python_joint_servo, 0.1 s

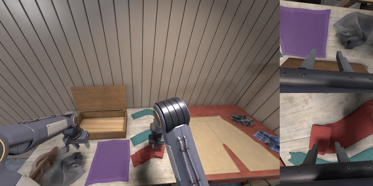R joints -39 51 -39 115 7 29 15, 402 -160 73, -2 -11 -99, 17 98 -11, 42. L joints -39 14 -56 115 -10 51 -11, 367 310 221, 0 0 -100, 1 100 0, 50. Torso joints 563. Base. Camera 61 -6 795, 83 -6 -56, -8 -100 0
right.servo_j([-0.686, 0.882, -0.673, 1.999, 0.125, 0.504, 0.255])
right.gripper.move(0.042)
left.servo_j([-0.675, 0.250, -0.980, 2.011, -0.166, 0.895, -0.190])
left.gripper.move(0.050)
torso.move(0.563)
base.move(0.000, 0.000, 0.000)

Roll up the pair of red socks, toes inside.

right.servo_j([-0.576, 0.807, -0.618, 2.037, 0.130, 0.455, 0.159])
right.gripper.move(0.046)
